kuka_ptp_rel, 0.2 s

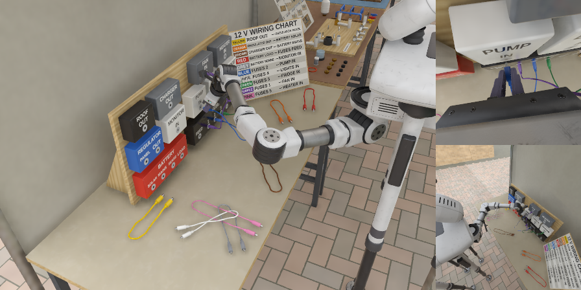R joints -54 93 77 102 101 75 128, 848 0 198, 50 -14 -85, 1 -99 17, 12. Torso joints 657. Base. Camera 145 1166 1051, 39 -69 -61, -88 -46 -4

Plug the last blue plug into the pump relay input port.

PTP_REL {A1 0.25, A2 -0.06, A3 0.14, A4 -0.32, A5 0.12, A6 -0.11, A7 0.07}
GRIP(0.3)
